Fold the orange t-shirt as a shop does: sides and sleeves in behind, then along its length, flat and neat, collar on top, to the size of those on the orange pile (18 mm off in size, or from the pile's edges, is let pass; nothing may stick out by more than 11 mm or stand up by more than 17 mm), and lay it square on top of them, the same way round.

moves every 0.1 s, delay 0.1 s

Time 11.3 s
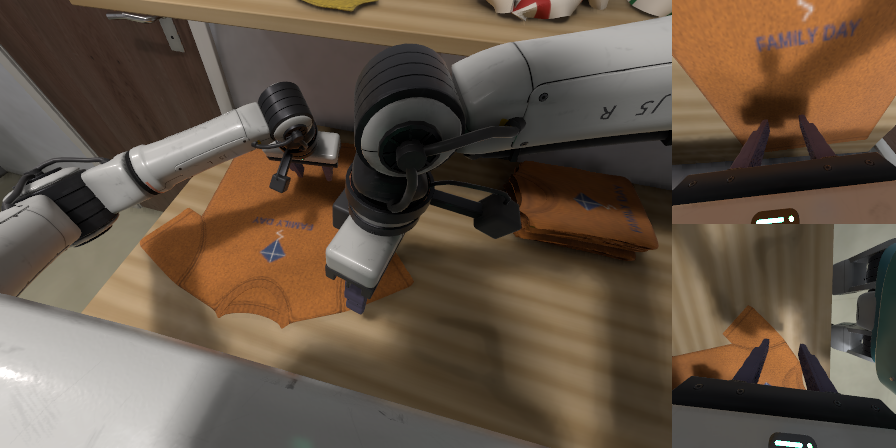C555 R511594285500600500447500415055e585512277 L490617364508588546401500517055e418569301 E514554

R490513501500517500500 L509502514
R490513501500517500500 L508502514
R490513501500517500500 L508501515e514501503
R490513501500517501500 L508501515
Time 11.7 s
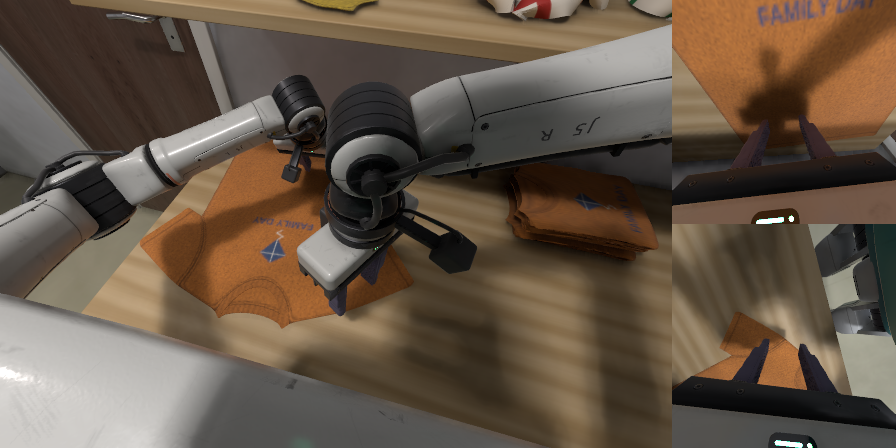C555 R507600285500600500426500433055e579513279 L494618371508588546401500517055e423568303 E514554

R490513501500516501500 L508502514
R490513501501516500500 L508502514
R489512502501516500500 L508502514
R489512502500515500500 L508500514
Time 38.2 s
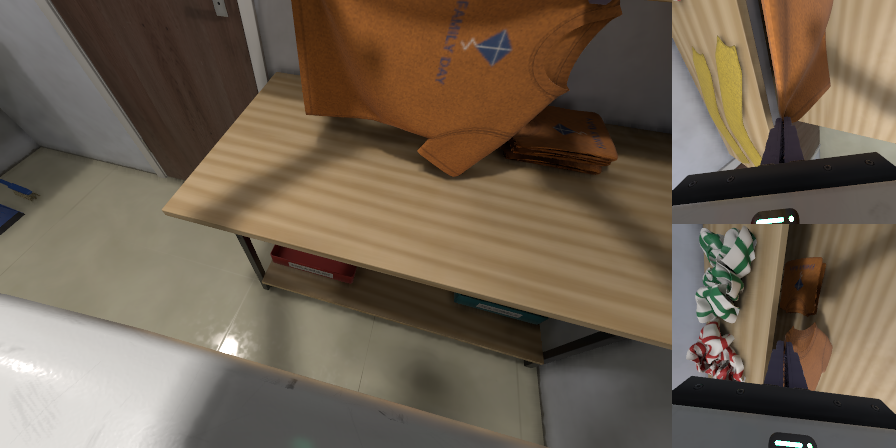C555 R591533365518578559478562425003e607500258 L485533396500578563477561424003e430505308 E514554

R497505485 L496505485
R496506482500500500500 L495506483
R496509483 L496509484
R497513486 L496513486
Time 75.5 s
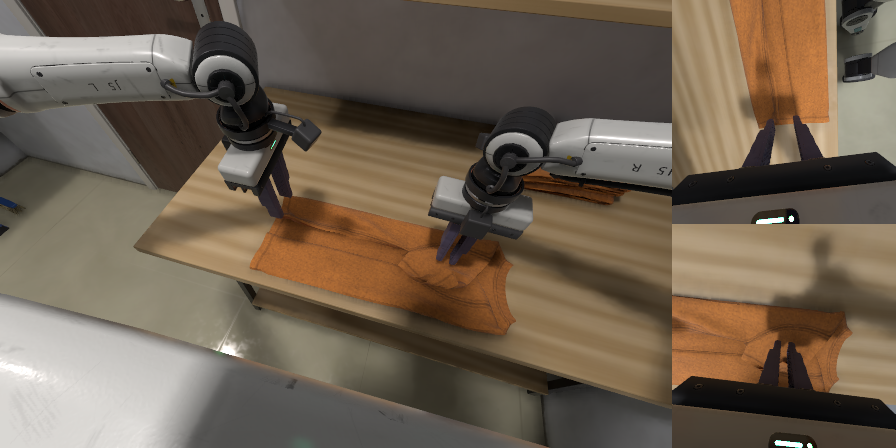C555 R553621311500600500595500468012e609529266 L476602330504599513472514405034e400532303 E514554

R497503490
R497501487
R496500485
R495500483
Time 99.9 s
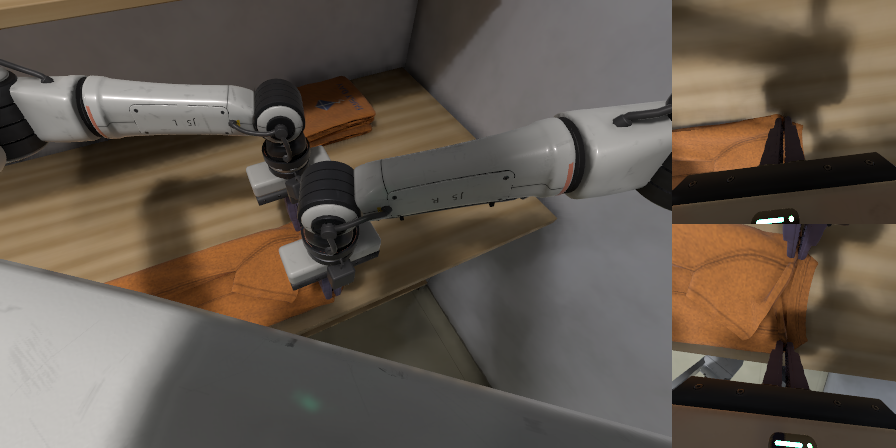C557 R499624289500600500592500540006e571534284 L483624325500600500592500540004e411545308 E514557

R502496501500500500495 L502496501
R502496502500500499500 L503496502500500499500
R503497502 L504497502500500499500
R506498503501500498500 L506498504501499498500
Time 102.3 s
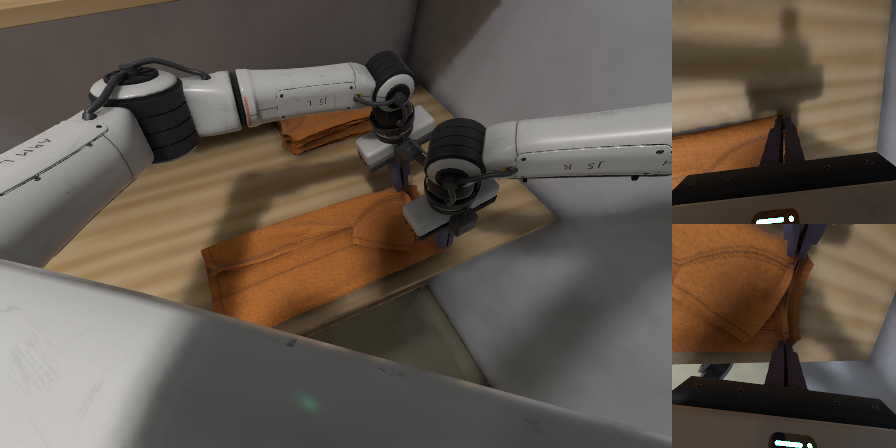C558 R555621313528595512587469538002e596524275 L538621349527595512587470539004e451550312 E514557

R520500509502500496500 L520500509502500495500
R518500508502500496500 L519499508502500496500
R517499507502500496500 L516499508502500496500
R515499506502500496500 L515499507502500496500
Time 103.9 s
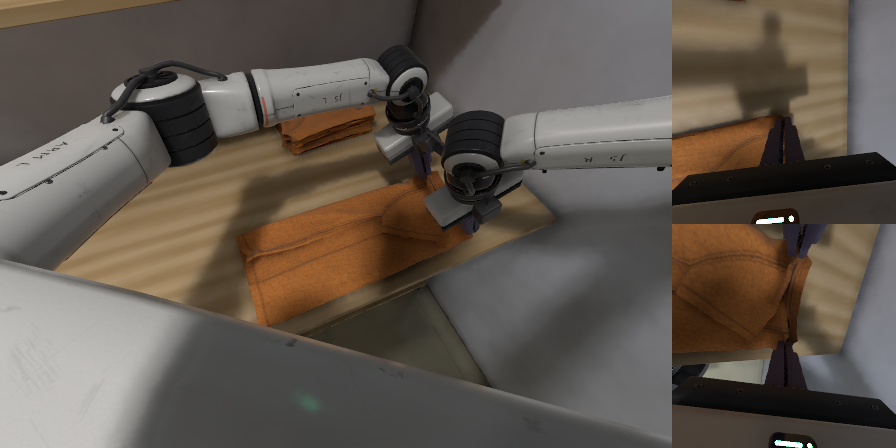C558 R565616318538591516583458537002e598521273 L549616354539591517583458536004e454550312 E514557

R487489494500500499500 L487490494
R486490493 L485490494
R484490493 L483490493
R482491492 L482491492e478493502
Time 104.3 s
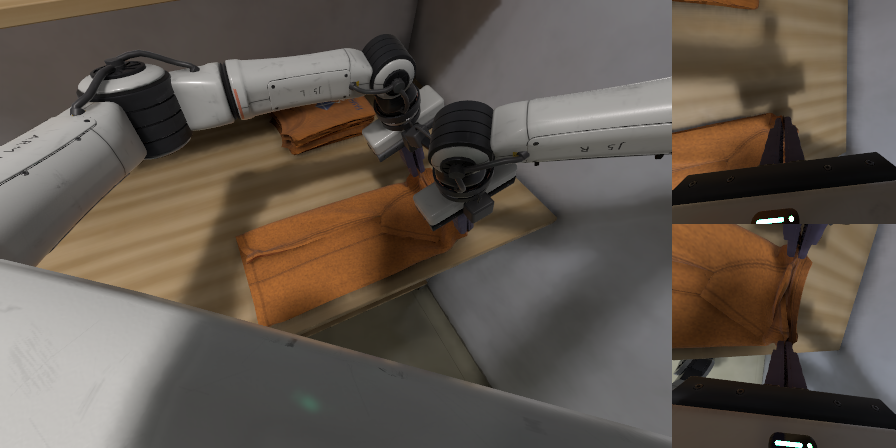C558 R560611315539591517583458537002e594517275 L543611351539590517583457537004e447548313 E514557

R480493492 L481493492
R479496491500500501500 L479496491499500501500
R477497490499500502500 L477497490499500502500
R477498490499500502500 L477497490499501502500
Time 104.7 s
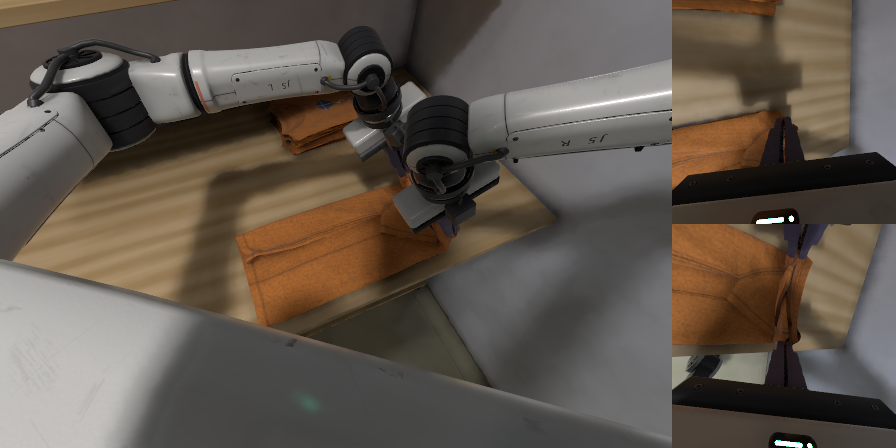C558 R551608312538591517583458536002e590516277 L535608347539591517583458537004e437546314 E514557

R476498490499500502500 L476498490499500502500
R476499489499500502500 L476499490498500502500
R476499489499500502500 L477500490498500502500
R477500490499500503500 L478500490499500502500
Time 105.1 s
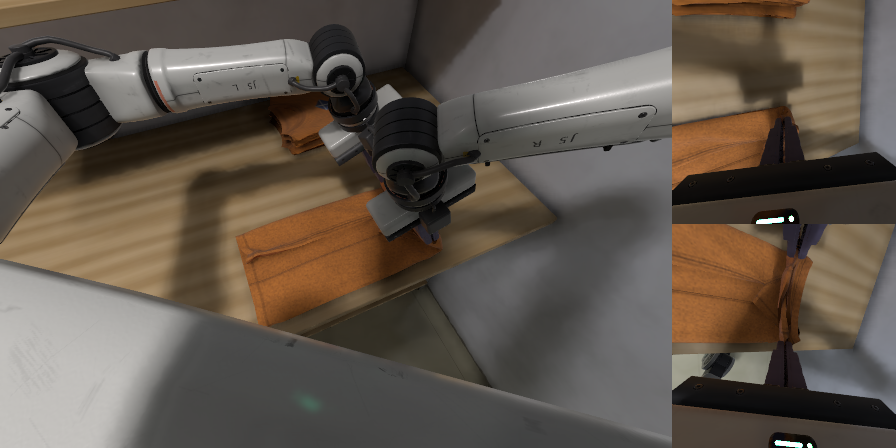C558 R541607307536592516584461537002e584516279 L524607343536592516584461537004e428545313 E514557

R479500491499500503500 L478500490499500503500
R479500491499500502500 L479500491
R480500491499500502500 L480500491499500502500
R482500492499500502500 L481500492499500502500
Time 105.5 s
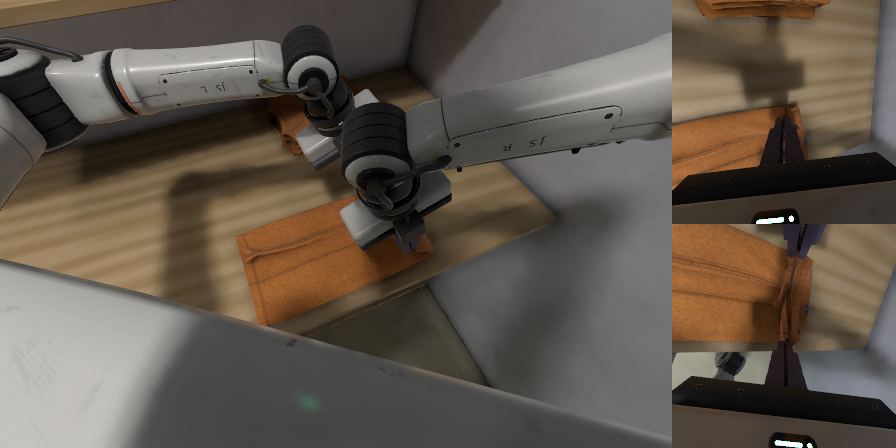C558 R531607303532593514586465538002e578517281 L515607339533593515585464538004e419544311 E514557

R483500493499500502500 L483500493499500502500
R484500494499500502500 L485500493499501502500
R485500494 L486500493
R487501494499500501500 L487500495499500501500
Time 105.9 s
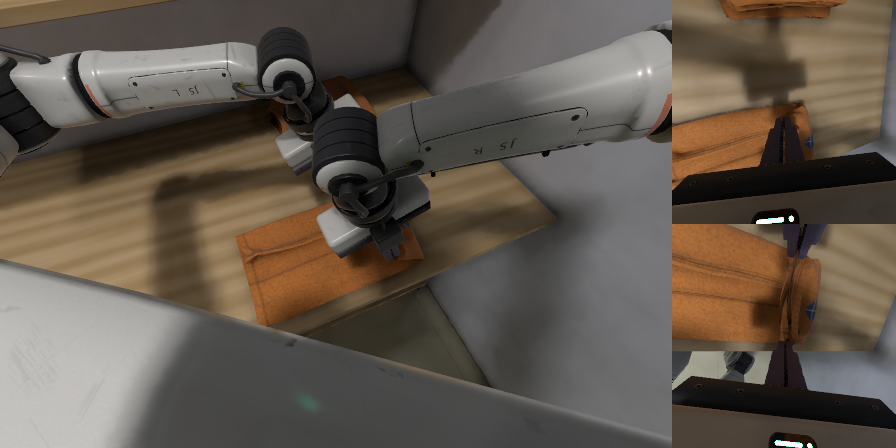C558 R523607300530595513587467538002e574518283 L507607335530594513586467538004e413544309 E514557

R489501495 L489501496499500501500
R494500497500500501500 L494501497
hold
hold
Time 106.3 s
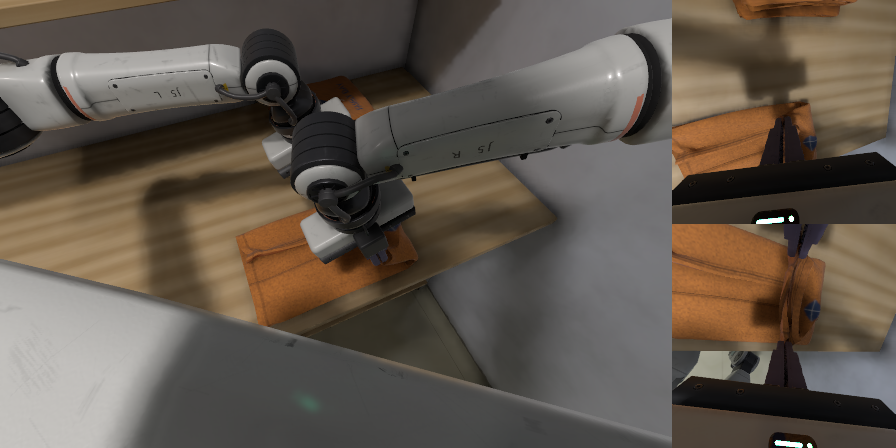C558 R519607298529595512587469538002e570519283 L503607333529595512587468538004e410543307 E514557

hold
hold
R501500500 L501499501 B499500501
B499500502
R502500500500501500500 L502500500 B500500504
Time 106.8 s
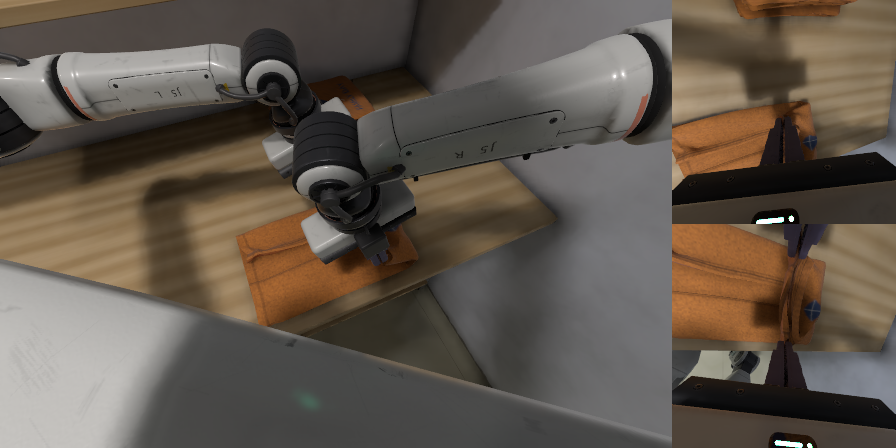C558 R519607298528595512587469538002e571519283 L503607333529595512587468538004e410543308 E514557

R502500500 L503500500 B501500506
R503500499 L504501500500501500500 B500500508
R503500499500501500500 L504500500 B500500510
R504500499500502500500 L506500499500501500500 B500500511
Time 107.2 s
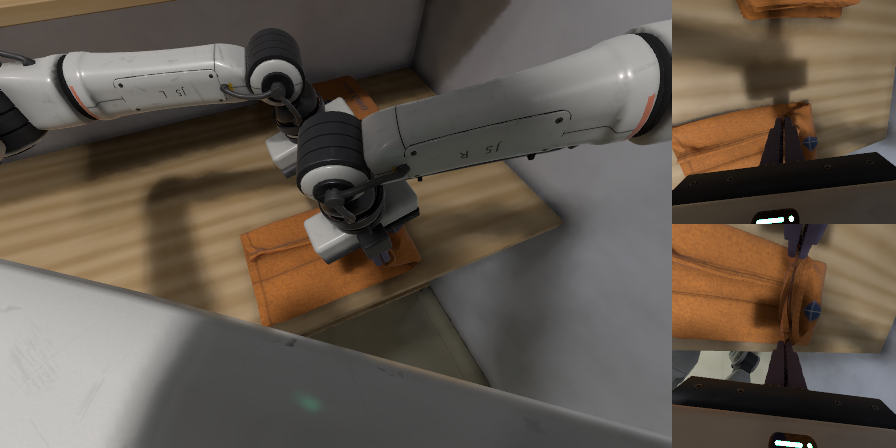C558 R520607297528595512587469537002e572519283 L504607333529595512587468537004e411543308 E514557

R505500499500502500500 L508500500500502500500 B500500513
R507500498500502500500 L509500499500503500500 B500500514
R507500497500502500500 L510499499500502500500 B500500516
R508500497500503500500 L512500499500502500500 B500500517
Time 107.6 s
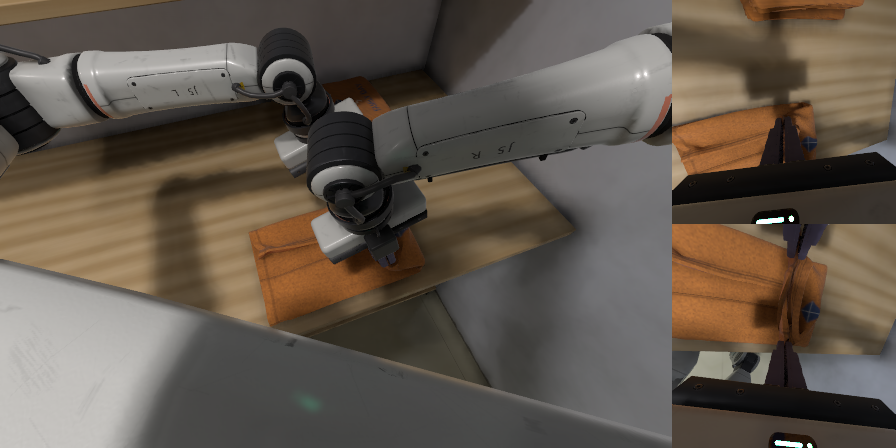C558 R523607297529595511589469534002e574519282 L508607333529595511589469534004e415544310 E514557

R509500498500503500500 L513500499500503500500e510497504 B500500518
R510500497499503500500 L514500498500504500500 B500500519
R511500496499504500500 L515500498500504500500 B500500520
R511500496500504499500 L516500498500503500500 B500500521
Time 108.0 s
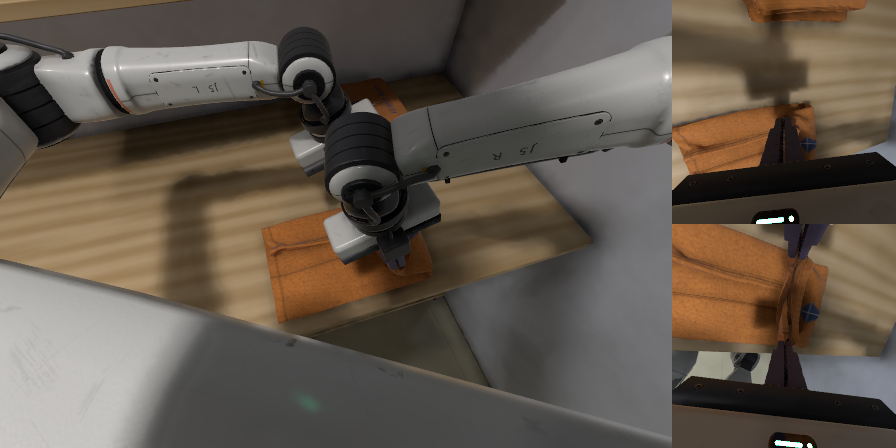C558 R527607296529595509590470530002e578518281 L514607332530595509590469530004e420543312 E514557

R511500496500504499500 L516500498500503500500 B500500522
R512500495500504500500 L517500497500504499500 B500500523
R513500494500504500500 L518500496500504499500 B500500524
R513500495500505500500 L519500496501504500500 B500500524
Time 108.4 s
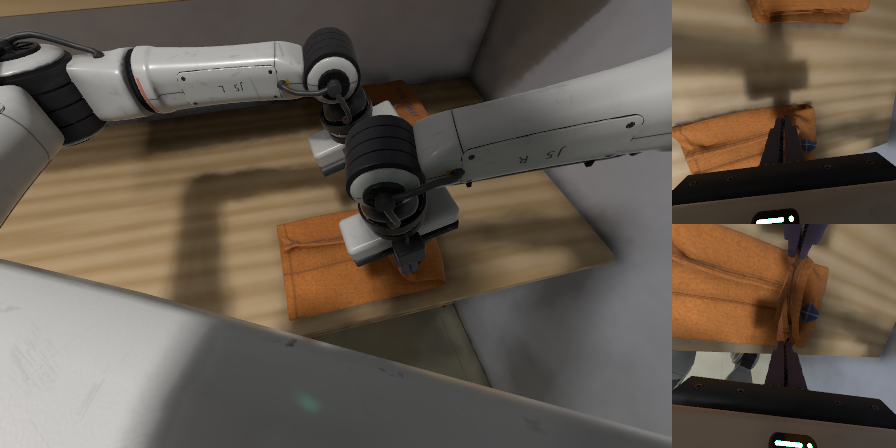C558 R532607293530595508592469525002e582518280 L521607331530595507592469525004e427544313 E514557

R513500494500505500500 L519499496501505500500 B500500524
R513500494500504500500 L519499495500505500500 B500500524
R513500493500504500500 L519500495500505500500 B500500524
R513500493500505500500 L520500495500504500500 B500500523
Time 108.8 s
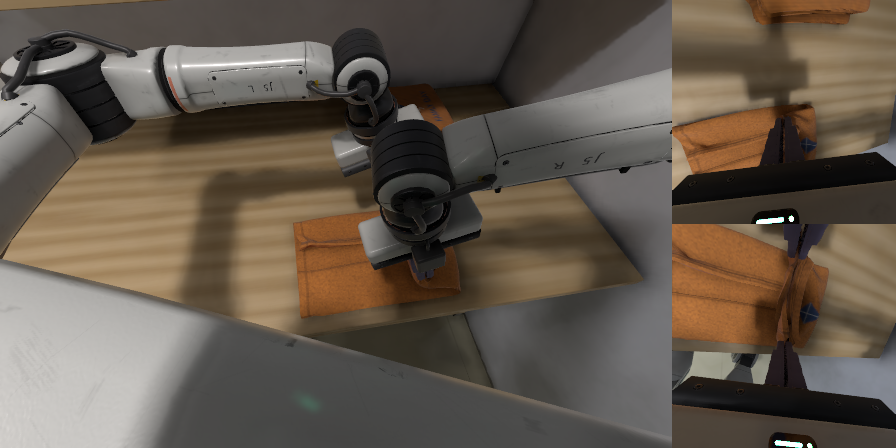C558 R537607291530595506593469518002e587518278 L529607329530595506593469518004e435544314 E514557

R513500493499505500500 L520500494500504499500 B500500523
R513500493499505500500 L519500493500505499500 B500500523
R512500493500505499500 L518500494500505500500 B500500523
R512500493500504499500e508495495 L518500493500504500500 B500500522
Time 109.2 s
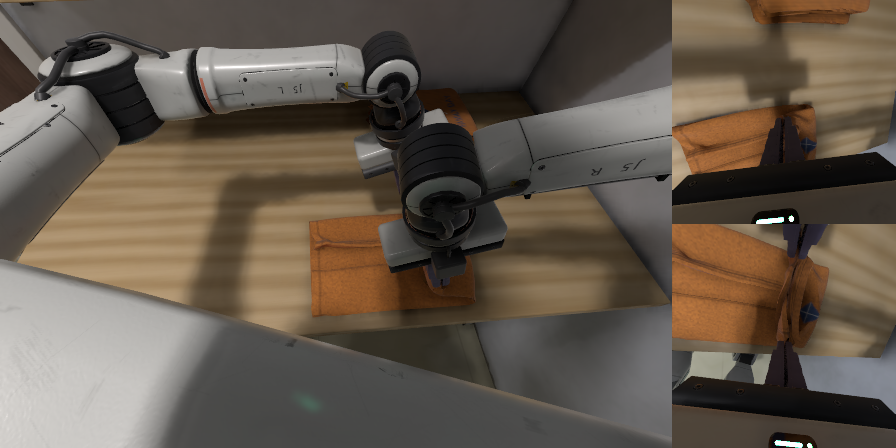C558 R543607288530595503595470511002e593518275 L538607326531595503594469511004e442544315 E514557

R512500492500504500500 L517500493500504500500 B500500521
R511500492500504500500 L517500494500504500500 B500500520
R511500492500504500500 L517499494500504500500 B500500520
R510500493500504500500 L515499493501504499500 B500500519
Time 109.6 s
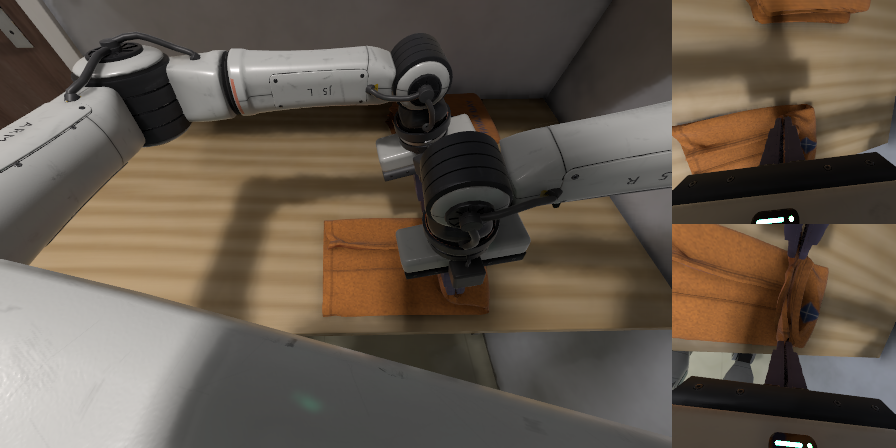C558 R548607284531595502595469505002e597516273 L546607323531595501595469505004e450544314 E514557

R510500493500504500500 L514500493501504499500 B500500517
R509500493499504500500 L514501493500504500500 B500500515
R509500493499503500500 L514500493500503500500 B500500514
R508500494500503500500 L512500494500503500500 B500500513
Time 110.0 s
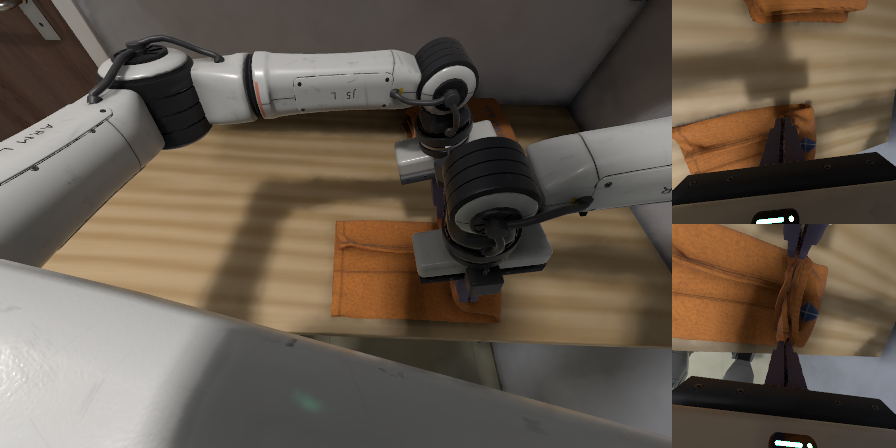C558 R552607281531595499595469500002e601516270 L552607320531595499595469499004e456544313 E514557

R506500495500503500500 L510500495500503500500 B500500511
R506500495500503500500 L510500495 B500500509
R506500495500502500500 L509500496500502500500 B500500508
R504500496500502500500 L507499496 B500500506
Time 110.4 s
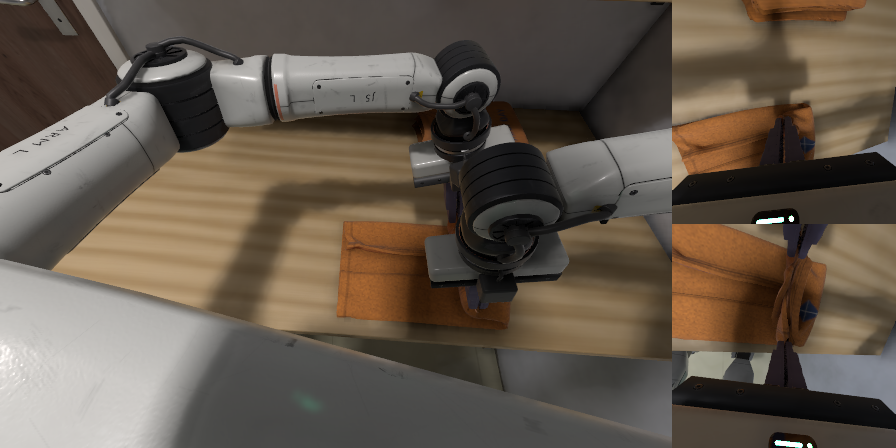C558 R555607279530595498595469495002e604516268 L557607318531595498595469496004e461544312 E514557

R503500497 L505499497500501499500 B500500504
R503500497500501499500 L504500497500501499500 B500500502
R503500498 L504500497500501500500
R502500499500501500500 L503500498500501500500
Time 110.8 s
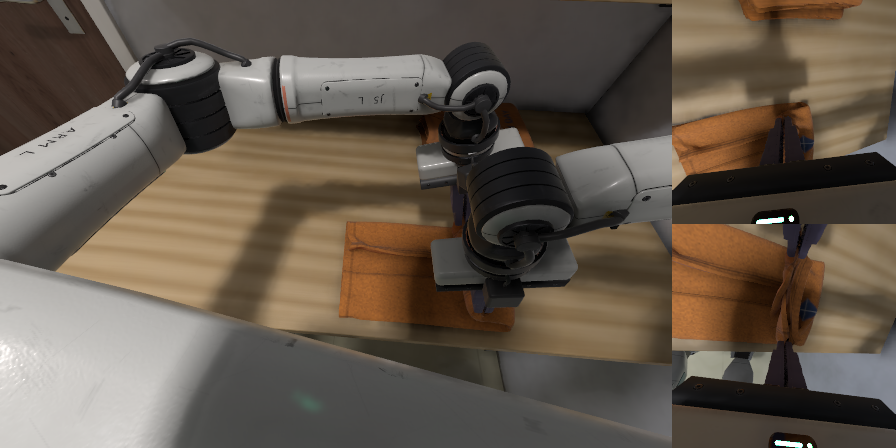C558 R557607277531595498595469493002e605516268 L559607316531595498595469494004e463544311 E514557

R501500499 L502500499
hold
hold
R495500500 L495500500
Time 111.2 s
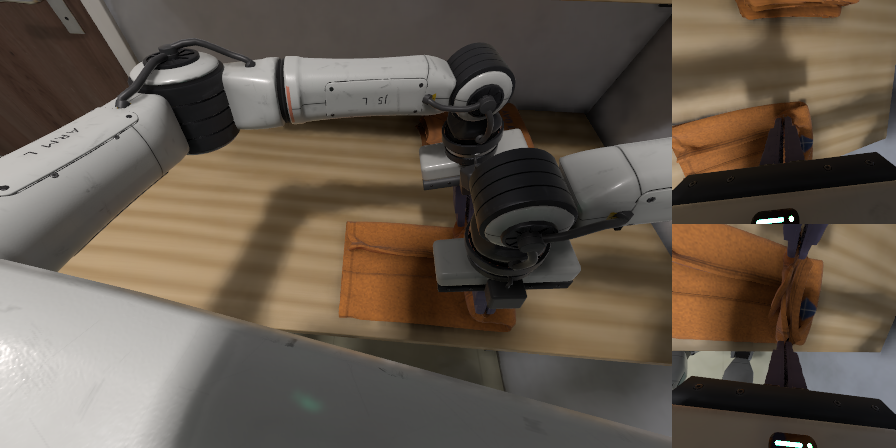C558 R557607277531595497595469493002e606516267 L560607316531595497595469493004e464544311 E514557

R490500501 L490500501
R486500501 L486500501500500501500
R484500501500500501500 L485500501
R483500501 L483501501
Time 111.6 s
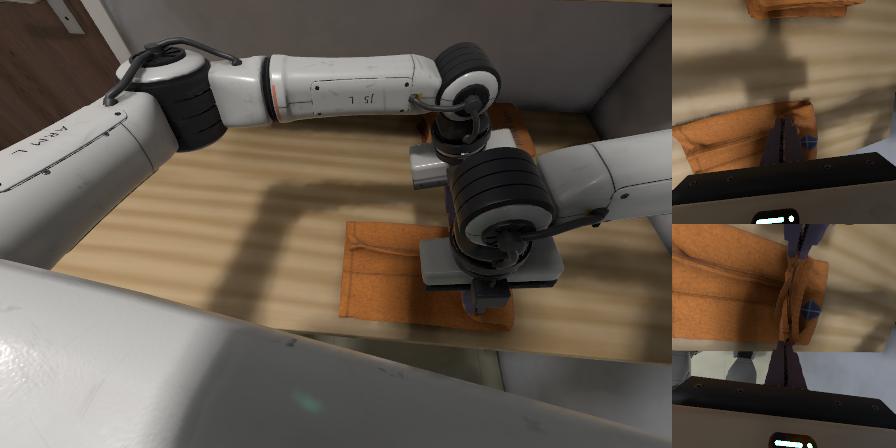C558 R553607277531595497595469493002e602517270 L555607316531595498595469493004e460544312 E514557

R481501501 L481501502
R480501502500500501500 L480501502500501501500
R479500502 L480501502
R478501501 L479501501500500501500
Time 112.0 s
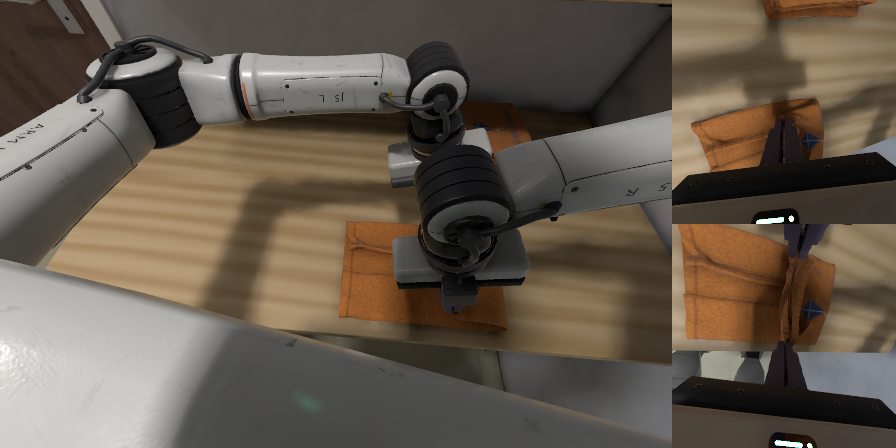C558 R544608278530595497595470492002e596518274 L547607317530595498595470492004e453545313 E514557

R478502502 L478502501500500501500
R477503502501500501500 L477504502
R477504502 L478505502500500501500
R478506502500500502500 L478506502
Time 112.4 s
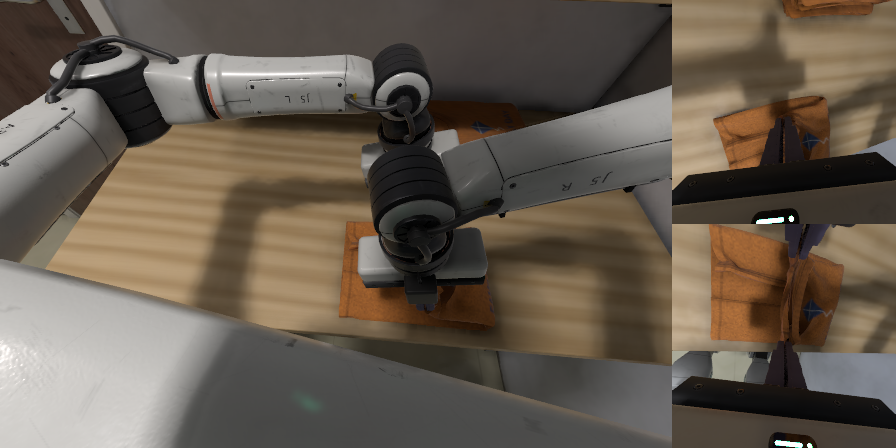C558 R534609279529596498595471492002e587519279 L537609318529596498595471492004e444545314 E514557

R479507502 L478507502500500501500
R480507502 L480508502499500502500
R481508502 L482508502
R483509502501500501500 L484509501500500501500
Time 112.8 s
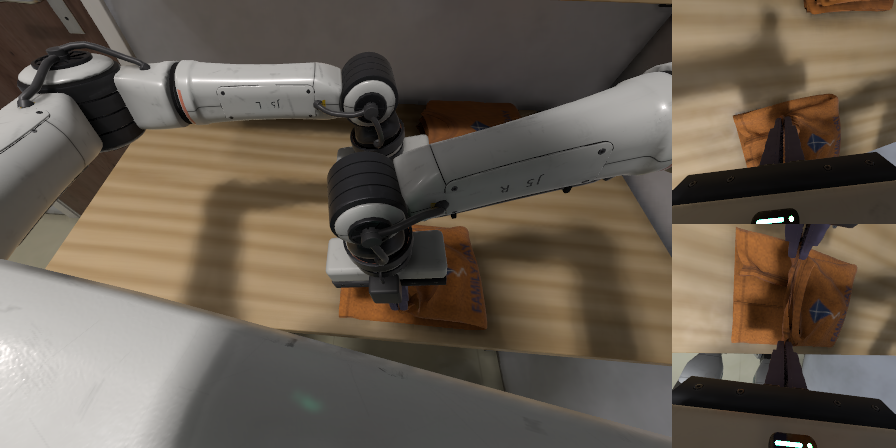C558 R525612280528596498596472492002e579522282 L528612319527596498596472492004e435546314 E514557

R485510501500500502500 L485510501
R487510501 L487510501500500501500
R489511501 L489510501
R491510500 L490510502
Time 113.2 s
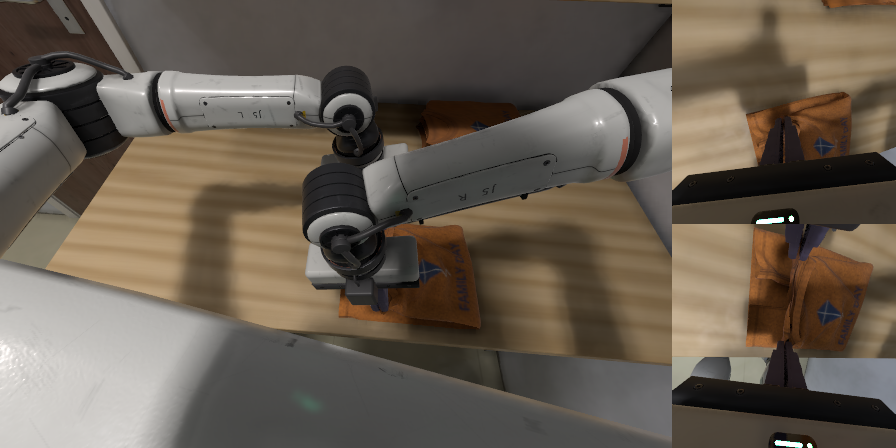C558 R519616280527596497596473492002e573526284 L522616319527596498596473492004e430548313 E514557

R493508501501500501500 L492509501
R495505501 L495505500500500501500
R498502500
hold
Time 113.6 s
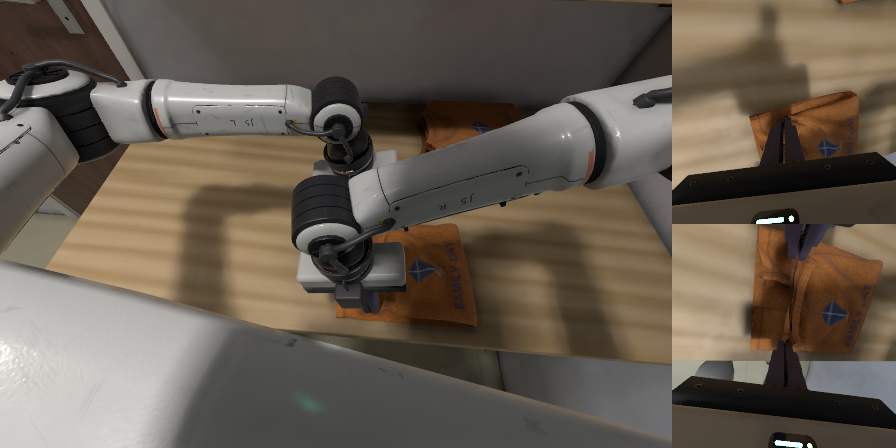C558 R516619281526597498596474492002e569528284 L519619319526597498596474492004e427549312 E514557

hold
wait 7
R498498500 L498499501
R496497501 L496498501
R494497501 L494497502
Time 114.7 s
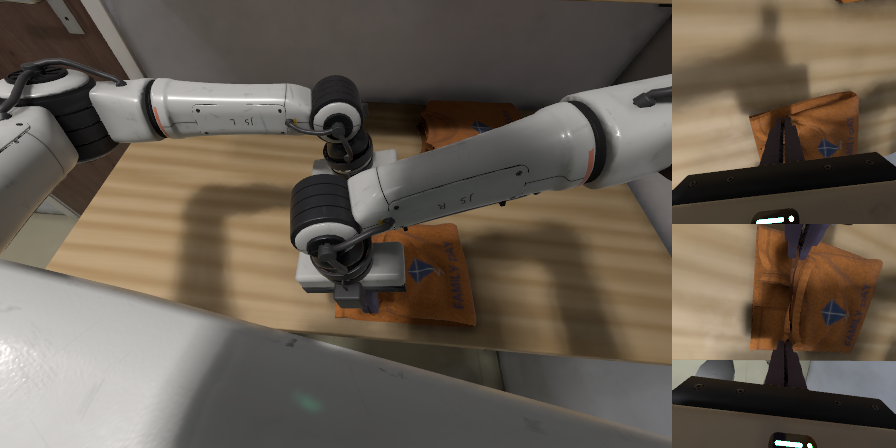C558 R516618281526597498596474492002e569528284 L518619320526597498596474492004e427549312 E514557

R493498501 L494498502
R492499502 L493499502501500500500
R492501501 L492501502
R492503501 L492503502
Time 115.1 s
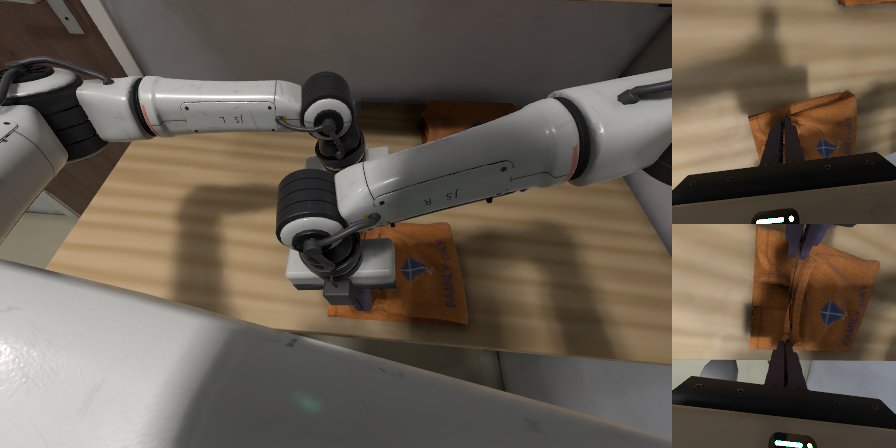C558 R512618281526597498596474492002e566528285 L515618320526597499596474492004e424548311 E514557

R493505501 L492505502
R494506501 L493505502
R495505501 L495505501
R497503500 L497503501
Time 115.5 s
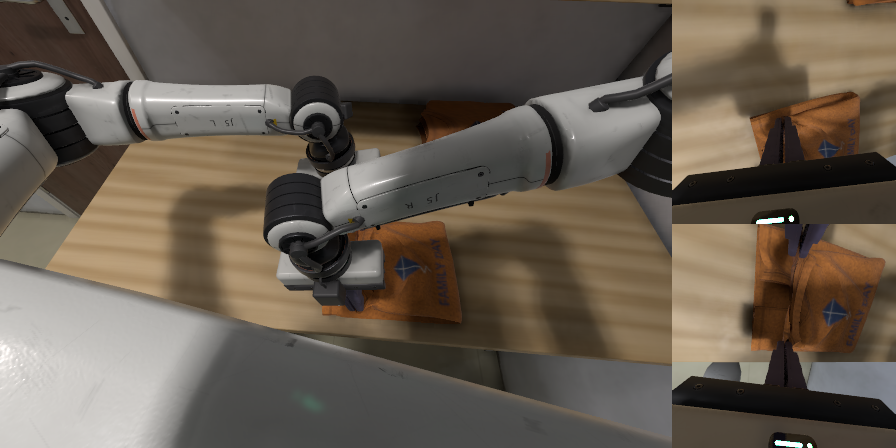C558 R510620282526597498596474492002e563530285 L513620321526597498596474492004e421549310 E514557

hold
L499501500
hold
R499500500499500500515 L499501500500500500515
R498500500499500500510 L499500501500500500508
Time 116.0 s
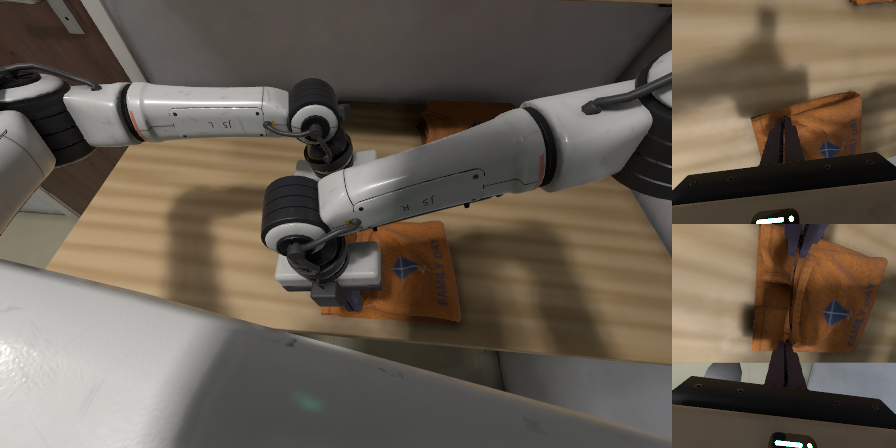C558 R509620282526597498596474492002e563530285 L512620321526597498596474492004e420549310 E514557

R497500500500500500518 L497499501500500500516
R496499500 L496499500
R495498500500500500524 L496498500500500500522
R496497500 L496497500
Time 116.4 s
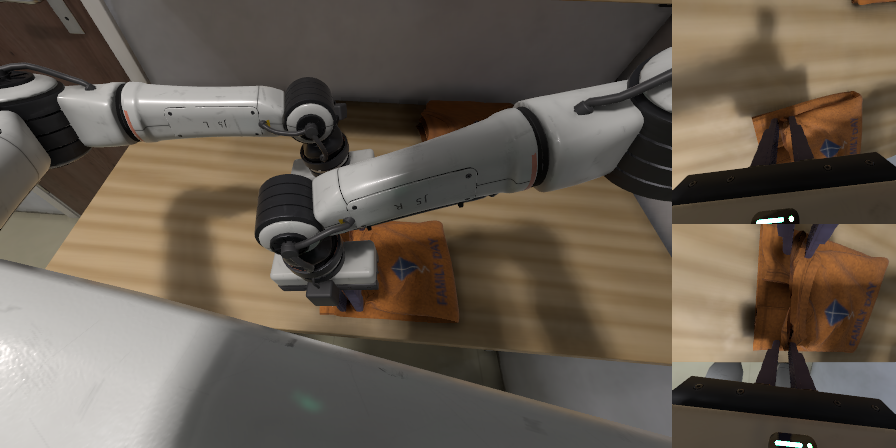C558 R508620282526597498596474492012e561530285 L511620321526597498596474492026e419549310 E514557

R496497500 L496497500
R496495500 L496495500
R495493501 L495493500
R496489501 L496489500
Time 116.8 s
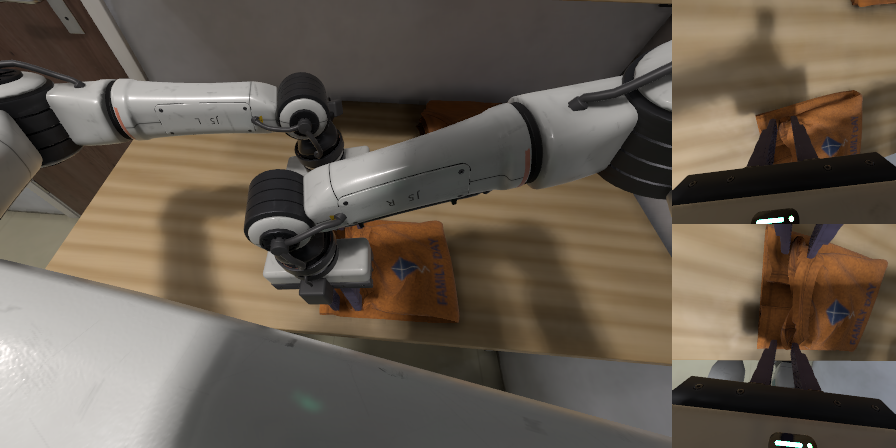C558 R506618282526596498596474492026e560530285 L509618321526596498596474492026e417548309 E514557

R497486500500500501500e499488499 L497486500500500501500
R500485501500500503500e508488499 L500484500500500503500e505488504
R503484502500500505500 L503484498500500505500
R506484501500500507500 L506484498500500507500
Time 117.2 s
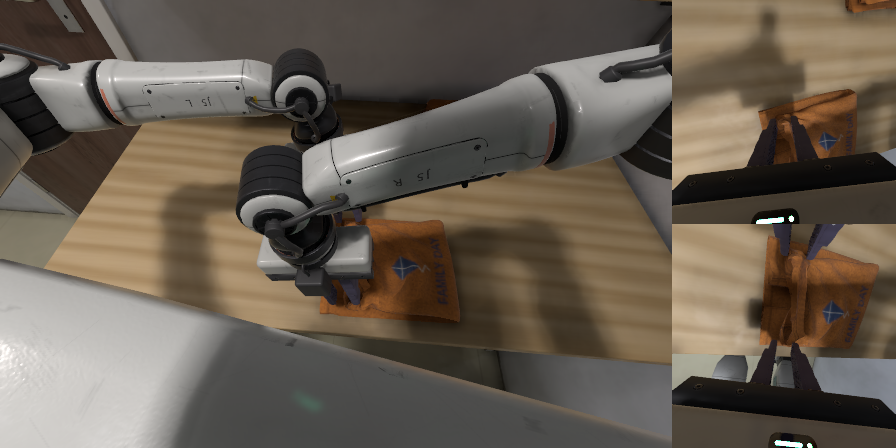C558 R505612282523597498597477492026e561526285 L508612321524597499597476492026e417545310 E514557

R508486501500500507500 L507487497500499508500
R511491502500501507500 L511491497500499507500
R513497501500501506500 L513497496500500506500
R517500501500500506500 L517499497501501506500
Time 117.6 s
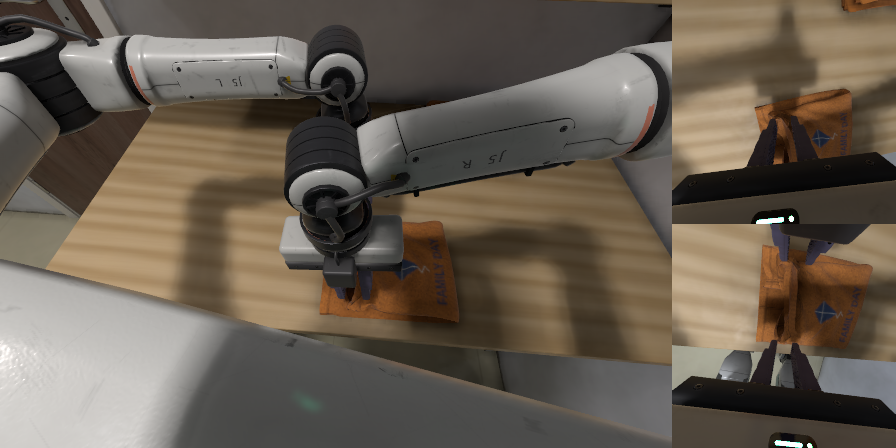C558 R509607283513599498599487492026e572523284 L512607320513599499599487493026e427540313 E514557

R519500501501500506500 L519500497501500506500
R522500500501500505500 L521500496500500505500
R522500500500500504500 L522500497500500505500
R522500500500500504500 L522500498501500504500
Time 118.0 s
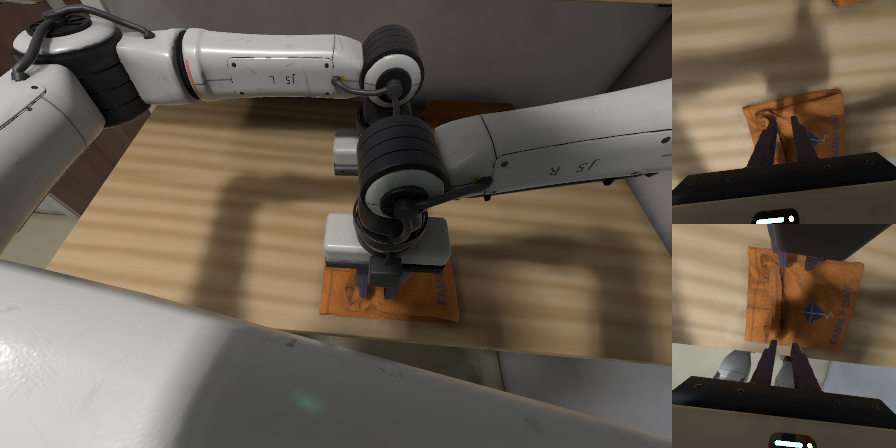C558 R518607283504600499600496492026e587524279 L520607318504600499600495492026e440539315 E514557

R520500500500500504500 L520500498501500503500
R512500500 L512500498501500502500
hold
hold
